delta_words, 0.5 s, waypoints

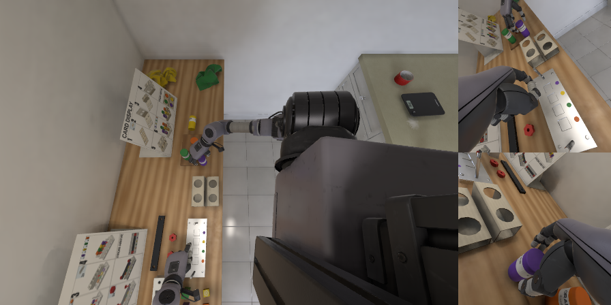R -149 897 287, 0 100 0, -84 0 -54, 63, tips 15 8 124, 24 86 126, 5 86 125, -11 40 66, -27 38 60. L -172 818 -184, 3 98 -21, 12 -21 -97, 0, tips 33 -78 95, 26 -110 121, 5 -40 64, -11 -37 59, -27 -36 54. Base. Camera 1854, 0 94 34, 100 0 0

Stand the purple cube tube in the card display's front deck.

R down 1 tipaway 0 close 17t500510500i499490500m500491500r500500501l500500501 L right 0i500500500m500500500r500500500l500500500 B500500500
